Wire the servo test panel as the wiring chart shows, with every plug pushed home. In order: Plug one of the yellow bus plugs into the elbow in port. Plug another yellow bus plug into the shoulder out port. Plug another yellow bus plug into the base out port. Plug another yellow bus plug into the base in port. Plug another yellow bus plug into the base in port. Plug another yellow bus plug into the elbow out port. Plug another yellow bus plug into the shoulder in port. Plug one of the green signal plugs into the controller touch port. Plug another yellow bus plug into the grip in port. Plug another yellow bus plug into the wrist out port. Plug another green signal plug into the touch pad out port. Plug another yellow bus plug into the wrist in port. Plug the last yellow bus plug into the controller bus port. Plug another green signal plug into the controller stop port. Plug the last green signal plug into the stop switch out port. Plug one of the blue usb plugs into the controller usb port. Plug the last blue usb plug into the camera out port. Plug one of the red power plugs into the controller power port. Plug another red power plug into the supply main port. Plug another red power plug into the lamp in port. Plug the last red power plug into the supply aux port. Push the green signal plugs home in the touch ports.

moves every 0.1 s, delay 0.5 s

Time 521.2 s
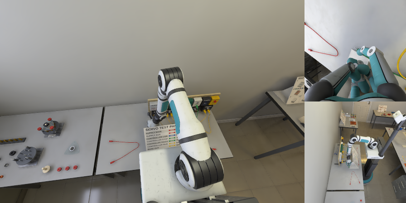C553 R497750360463592486584527453028t500532585i520493646m494490625r488516647l518506601e525591353

R503514494
R502514497
R501511499
R501508500
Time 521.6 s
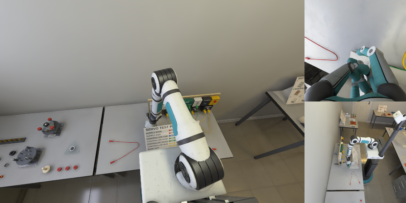C553 R495753360473595486582515444028t500533586i520493646m494490625r488516647l519506601e519593351

R501506499
R501503499
hold
hold
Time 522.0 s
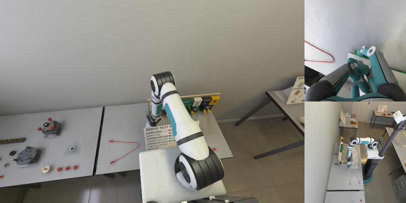C553 R496759358473595486581515444028t500532585i520493646m494490625r488516647l518506601e518598353

hold
hold
hold
Ri496502500r503497500
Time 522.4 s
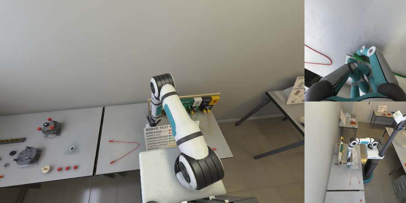C553 R496762358473595486582515444028t500533585i520493646m494490625r488516647l518506601e518601353

hold
hold
hold
Ri499500500
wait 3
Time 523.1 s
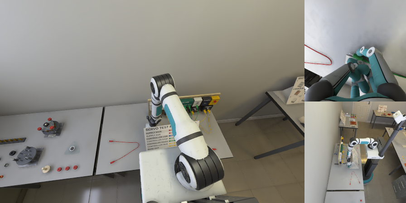C553 R496762358473595486582515444026t500532585i517495647m494490625r489515647l518506601e518601353

hold
R501501499500501500500
R500502499
hold
Rr499500500
Ri501500501
R501501499
Ri502499502r499501501
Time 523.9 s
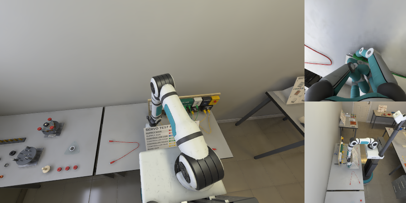C553 R496762358473595486581515444025t500532585i516495646m494490625r491513647l518506601e518601353

Ri503499502r499502502
Ri504499502
Ri505498502r500503502
Ri492503499r507493499
Ri482506490r512485489
hold
Rr510489490
Ri490507493r510494493
Ri492508494
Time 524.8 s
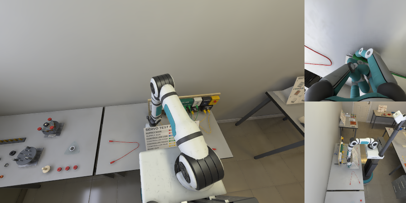C553 R495762358473595487581515443024t500532585i515495647m494490625r490512647l518506601e518602353

hold
Ri492507494
Rr509495494
hold
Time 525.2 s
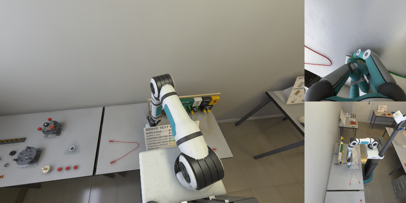C553 R496763358473595486581515443021t500533585i508494644m494490625r492505644l519506601e518602353

hold
R500497500
R499495502501500500500
R496494505
R494495507502500501500
R491497510505499503500
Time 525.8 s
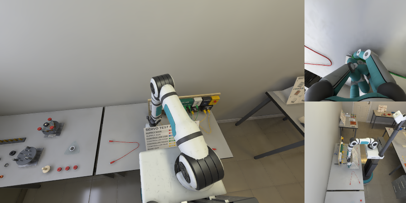C553 R495763358473595487581515443021t500532585i508495645m494490625r492506644l518506601e518602353

R489499512507498504500
R488499513507498505500
R489499512506499505500
R492501510
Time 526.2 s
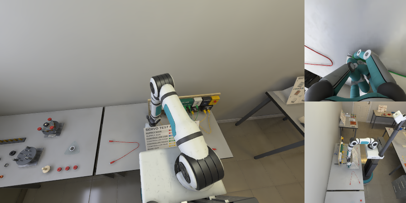C553 R494761359473595487581515443021t500533586i508496645m494490625r493507644l519506601e517601353

R494503506
R497503503
R499502502501500500500
hold
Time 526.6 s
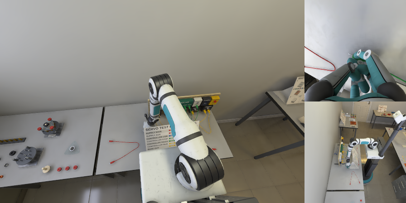C553 R489761365468595495581524447021t500532585i508496645m494490625r493507644l518506601e516601352

R501500499
hold
hold
hold
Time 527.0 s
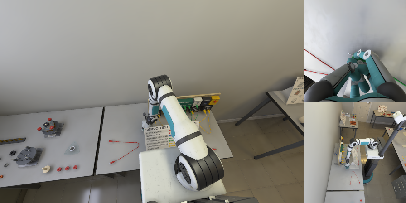C553 R486762368466594497581527448021t500533585i508496645m494490625r493507644l519506601e515603352

Ri510497500r494508500
hold
Ri510497500r494508500
Ri511497501r494509501
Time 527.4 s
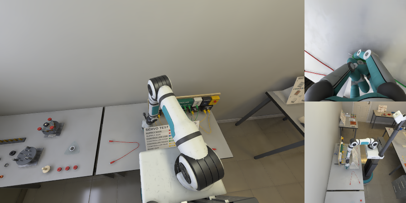C553 R486762368466594498581528448021t500532585i508496645m494490625r493507644l518506601e515603352

Ri505499502r498504502
Ri501500502r500502502
Ri498501502r502499502
hold
Ri499501500r503498501
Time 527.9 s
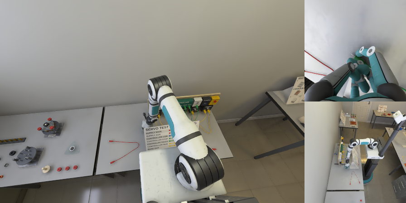C553 R486763368466594498581528448027t500533586i517493644m494490625r488514644l519506601e515603352

Rr503498501
Rr503499501
hold
R501498500r501503500
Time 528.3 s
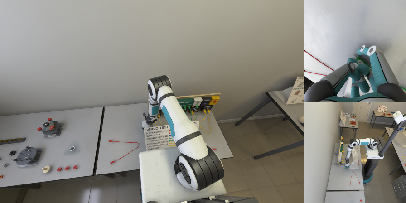C553 R486762368466594498581528448029t500532585i520493646m494490625r487517646l518506601e515603352

R503489499r500505499
R507480498501502501500r498504499
R518474496501506505500r498501500
R527475494499510508500r498499500
R524482495499511511500
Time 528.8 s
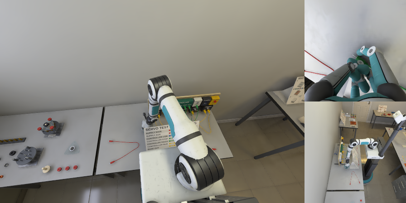C553 R486762368466594498581528448026t500533585i519493646m494490625r489514647l519506601e515603352

R515490496499509512500
R507496497500505508500r500499500
hold
R501499499500500501500
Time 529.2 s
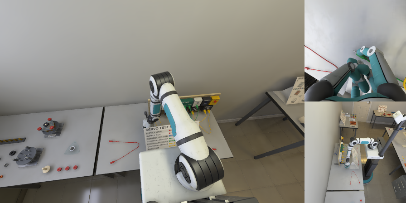C553 R490755368464593500578530445028t500532585i519493646m494490625r489518646l518506601e519596352

hold
hold
hold
R498507501499501499500
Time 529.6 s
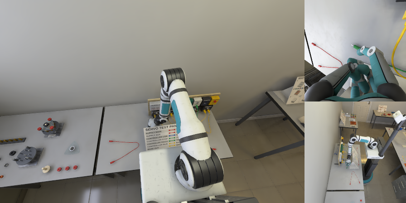C553 R496750366451587504565540435028t500533585i519493646m494490625r488517646l519506601e529594355

R496515501498501498500
R495520501499500499500
R497523501501499501500
R499520500502499501500
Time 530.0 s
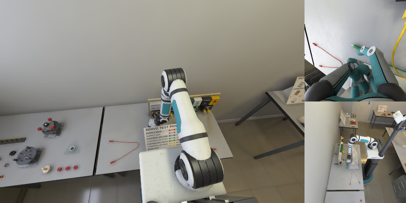C553 R496750366450586504564541435028t500533586i519493646m494490624r488517646l518506601e530594355

R501513500
R501506499
hold
hold
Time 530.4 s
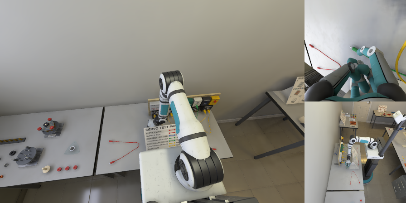C553 R495756367451587503565538434028t500533585i519493646m494490625r488516646l518506601e528599356

Ri500501501
hold
hold
R501499500
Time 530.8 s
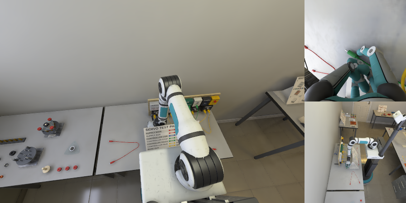C553 R494762367451587504565540435028t500533586i519493646m494490624r488516646l519506601e527606357

R502499500
Ri502500500
R501499500
Ri503500500
Ri501500500
hold
Ri499500500
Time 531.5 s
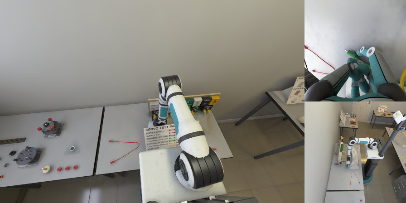C553 R494762368451587504565540435028t500533586i519494647m494490625r488516646l519506601e527606357

hold
hold
Ri492502500r505494500
hold
Ri493502500
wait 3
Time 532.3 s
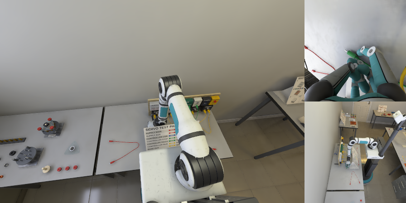C553 R494762368451587504565540435028t500533585i519494646m494490625r488516646l519506601e528606357

hold
hold
hold
R501500499501499501500
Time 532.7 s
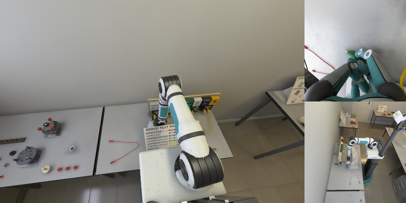C553 R494762368451587504565540435023t500533585i512496647m494490625r492511646l518506601e528606357

R502501499501498501500
hold
hold
Rr501499501
hold
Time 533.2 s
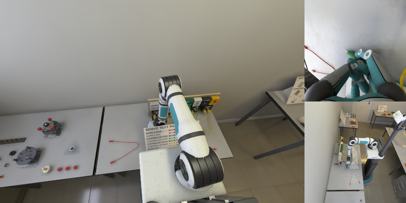C553 R494762368451587504565540435023t500533585i512496647m494490625r493510646l519506601e528606357

Ri501501500
Rr501501501
Rr500502501
Rr500503501
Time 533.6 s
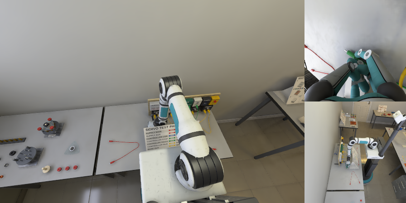C553 R494763368450586504566541437023t500533585i511496647m494490625r493510646l518506601e528607357

Ri489503495r500503500
Ri482505488r506493495
Rr511486488
Ri482506485
Ri483508485
Ri483510485r511490491
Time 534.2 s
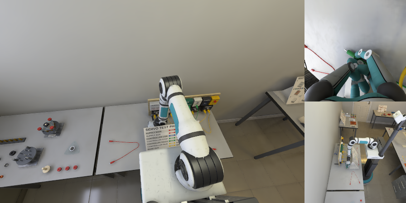C553 R494763368450587504566541437022t500533586i512497646m494490625r493509647l519506601e528607357

Rr512491491
hold
hold
hold
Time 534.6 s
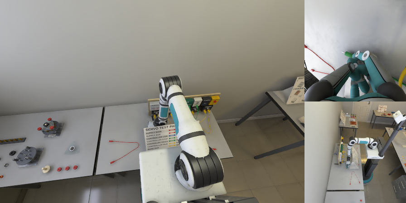C553 R495763368450587504566541437020t500532585i503495642m494490625r493505645l518506601e528607357

R500489499499499498500
R499477499499498495500
R498464501500498493500
R499455501500498492500
R503448501500500496500
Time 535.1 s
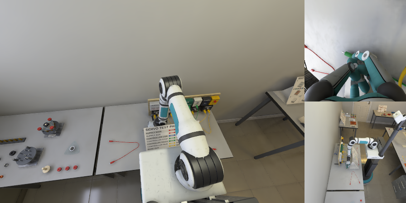C553 R494763368450587504566541437021t500533586i503496642m494490624r492505645l519506601e528607357

R508445500500502500500
R513445503500504503500
R516446507500505505500
R522448509500507505500
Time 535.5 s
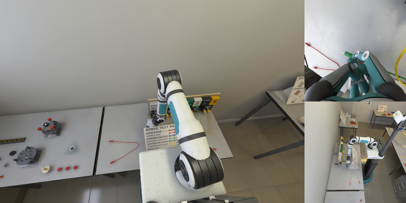C553 R494751368457590502570535438020t500532585i503496642m494490625r492505645l518506601e525596354

R528451509500508505500
R535456508500510505500
R541460506500512504500
R546465505500513502500
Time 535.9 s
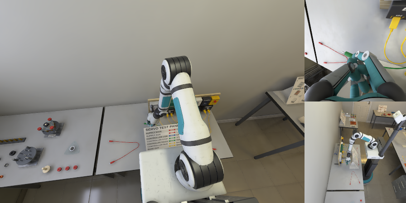C553 R498728370457590505568536435021t500533585i503496642m494490625r492505645l519506601e529574347

R549471505500513501500
R552478505499514501500
R554483505499515500500
R556488505499516499500
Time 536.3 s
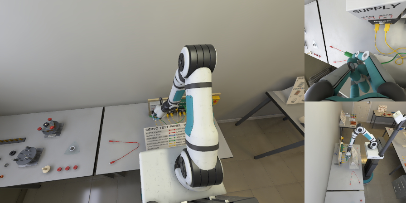C553 R510707374452587512555540427021t500533585i503496642m494490625r492505645l518506601e541557337

R557491504499516498500
R557494503499516498500
R556496503498516498500
R557498504498516498500
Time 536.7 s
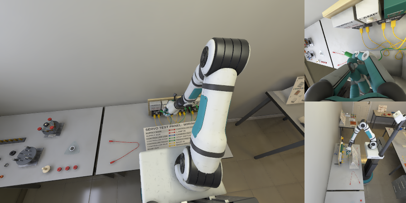C553 R532696377453586521538541417021t500533585i503496642m494490625r492505645l519506601e554548327

R557500504499516497500
R557502504499516497500
R557503504499516498500
R558503504499516498500
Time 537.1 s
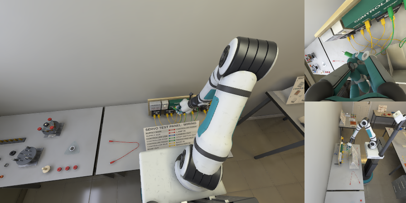C553 R557692379461587530517539409021t500533586i503496642m494490624r492505645l519506601e565545321

R557505503499516497500
R557507504500516497500
R556508505500515498500
R556509507500514498500
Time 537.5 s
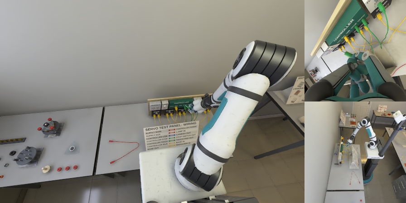C553 R582693381472589536496537407020t500533585i503496642m494490625r492505645l518506601e574546318

R554510509500514498500
R552511513501514498500
R550513517502513498500
R544519522502512498500
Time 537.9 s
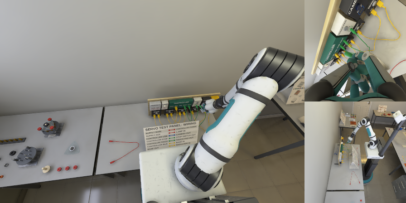C553 R608696384484590541475536410021t500533586i503496642m494490624r492505645l519506601e584551318

R537525524501511498500
R525531521500509500500
R514535516500507502500
R505531511500505502500
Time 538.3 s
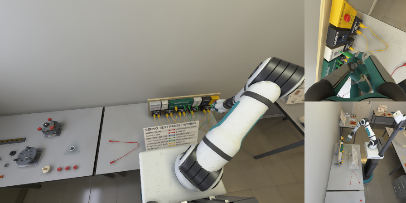C553 R632701389494590544457537418020t500532585i503496642m494490625r492505645l518506601e594559320

R499523507
R497512503
hold
hold
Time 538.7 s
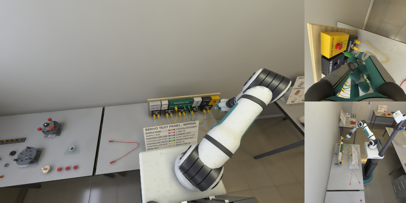C553 R647713398500590544445537425021t500533586i503496642m494490624r492505645l519506601e602574326

hold
hold
hold
hold
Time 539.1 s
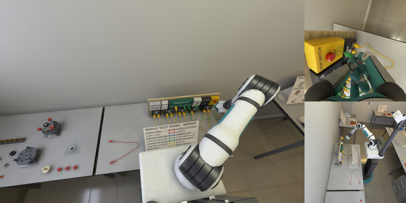C553 R647722401500590544442536427020t500532585i503496642m494490625r492505645l518506601e604584329

hold
hold
R498498499
R497498498
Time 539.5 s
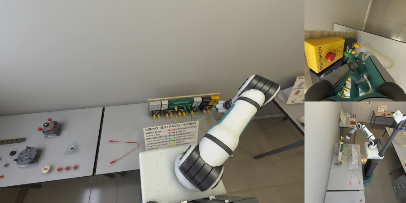C553 R647722401500590544443537427021t500533585i503496642m494490625r492505645l519506601e604584330

hold
R499499499
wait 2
R498499500499500500500
R498499502498500500500
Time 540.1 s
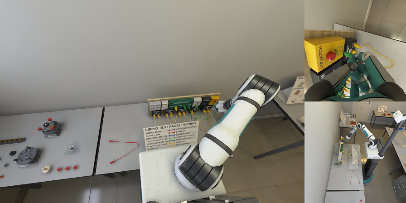C553 R647722401501590544443537427020t500532585i503496642m494490625r492505645l518506601e604584330

R498499503498500500500
R498499502
R498498501499500500500
R499498501
R499499502
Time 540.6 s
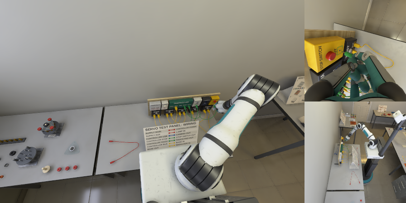C553 R647722401500590544442536427021t500533586i503496642m494490624r492505645l519506601e604584330

R499499502
hold
R499498501
R499499502
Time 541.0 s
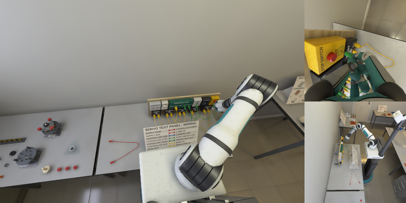C553 R646722403500591542442534426020t500532585i503496642m494490625r492505645l518506601e603584331

R499499502
hold
hold
hold
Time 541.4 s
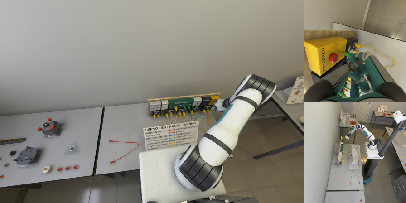C553 R646722404500591541442534426021t500533585i503496642m494490624r493506645l519506601e603585331

hold
hold
R498499501
R498498503
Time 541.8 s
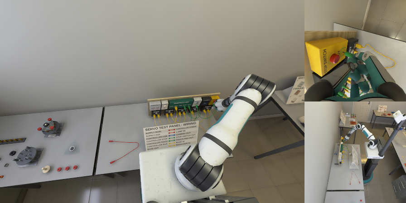C553 R646722405500591541442534426020t500532585i503497643m494490625r493506645l518506601e603585332

R498498504
R498499505
R498499506
R498498505
R498498506
R498498507
R497499507
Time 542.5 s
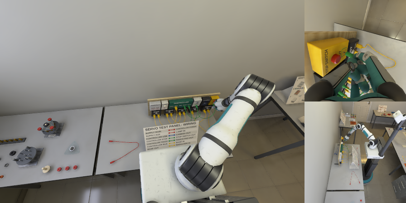C553 R646722406500591541442534426021t500533586i504498643m494490624r493507646l519506601e603585332

R497499508
Ri479504484
R498499506r507485490
hold
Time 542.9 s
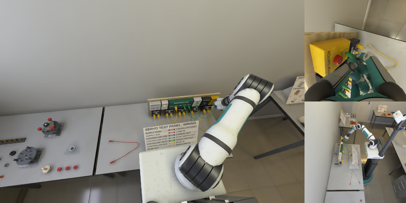C553 R646722407500591541442534426021t500532585i506500643m494490625r495509646l518506601e602586333

Ri478502483
hold
hold
R498499503
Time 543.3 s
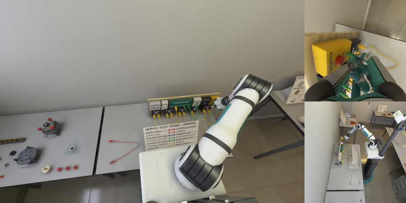C553 R646722409500591541442534426022t500533586i507502644m494490624r497511646l519506601e602587334

R499500501
R499500500
R499499499
hold
hold
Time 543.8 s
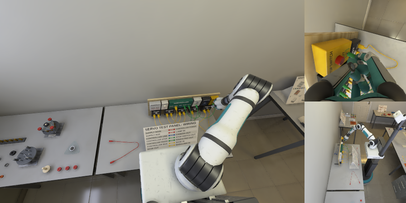C553 R646722408500591541442534425022t500533585i507502644m494490625r496511646l519506601e602586334

hold
hold
hold
Ri510497501r494508501
